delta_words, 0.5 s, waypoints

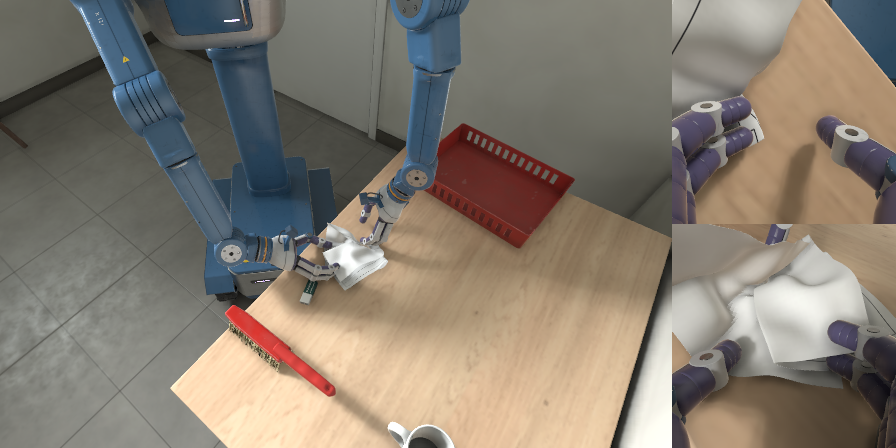R -31 782 496, 91 40 12, 19 -13 -97, 59, tips 0 -39 146, 12 38 146, -12 38 147. L 62 774 572, -43 90 1, -14 -7 99, 44, tips 0 31 145, 12 -30 146, -12 -29 146. Camera 799, -1 80 61, 100 2 0

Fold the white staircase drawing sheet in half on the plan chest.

R down 3 tipaway 0 open 3t500497500i500500500m500500499 L right 8 down 2 away 1 cw 3 open 2t500500500i500499500m500498501
